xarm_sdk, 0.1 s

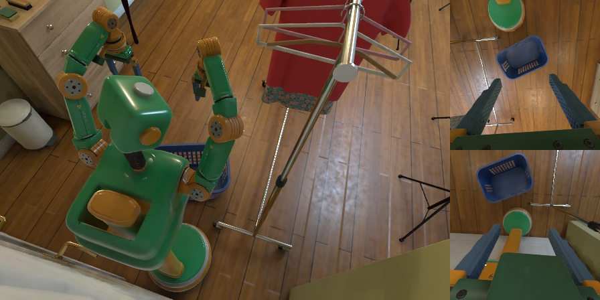R 334 -119 1285, 9 3 -100, -5 -100 -3, 80. L 337 183 1278, 0 0 -100, 0 100 0, 80. Camera -226 -329 1995, 49 13 -86, 31 -95 3
right.set_servo_cartesian([333.6, -119.3, 1285.2, -178.2, -4.9, -2.8])
right.set_gripper_position(850)
left.set_servo_cartesian([337.3, 182.6, 1277.8, -179.9, -0.1, -180.0])
left.set_gripper_position(850)

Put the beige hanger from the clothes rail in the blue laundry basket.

right.set_servo_cartesian([340.6, -127.5, 1299.0, -174.4, -12.1, -7.8])
left.set_servo_cartesian([336.7, 182.0, 1278.1, -179.9, 0.0, -180.0])
